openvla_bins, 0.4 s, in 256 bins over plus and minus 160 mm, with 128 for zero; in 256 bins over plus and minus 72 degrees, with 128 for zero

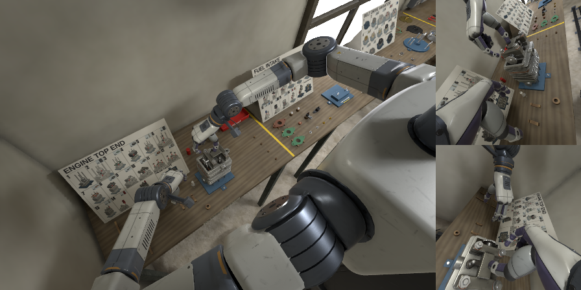R -53 12 851, 1 54 84, -93 32 -19, 29, tips 37 13 123, 22 71 124, 7 44 74, -10 40 66, -21 39 60. L -149 172 817, 0 54 84, -22 82 -53, 81, tips 15 2 124, 24 -95 125, 6 -95 125, -10 -40 66, -22 -39 59. Base. Camera 950, 0 -54 -84

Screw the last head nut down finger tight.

128 128 128 128 128 128 40 117 137 129 127 124 129 128 128 128 128 128 128 128 128 128 128 128 128 128 128 128 217 128 128 128 128 128 128 128 128 128 128 128 128 128 128 128 128 128 128
